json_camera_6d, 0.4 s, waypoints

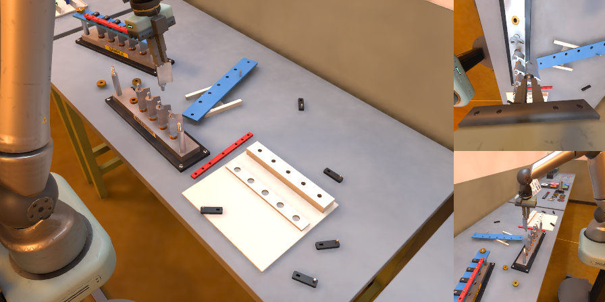R -169 -235 1013, 14 77 63, 68 -53 51, 9. Camera 782, -1 -70 -72
{"arm": {"position": [-0.169, -0.235, 1.013], "rotation": [-0.724, -0.356, 0.591, 0.677, -0.535, 0.506], "gripper": 0.009}}

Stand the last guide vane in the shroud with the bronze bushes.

{"arm": {"position": [-0.250, -0.288, 1.019], "rotation": [-0.769, -0.313, 0.557, 0.621, -0.573, 0.535], "gripper": 0.000}}
